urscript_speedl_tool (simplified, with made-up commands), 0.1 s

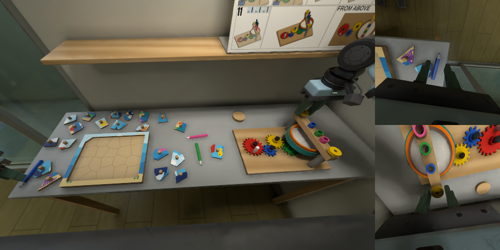R 424 352 342, 0 100 2, -100 1 -6, 35. L -547 431 137, 0 100 0, -99 0 10, 35. Base. Head -3 52. Camera 1238, 0 78 62, 100 0 0

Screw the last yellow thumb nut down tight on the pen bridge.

right: speedl(in_tool([0.000, 0.000, 0.000, 0.04, 0.01, -2.02]), a=5)
right: rq_move(175)
left: speedl(in_tool([0.000, 0.000, 0.000, 0.00, 0.00, 0.00]), a=5)
left: rq_move(174)
set_base([0.000, 0.000, 0.00])
set_head([0.00, 0.00])
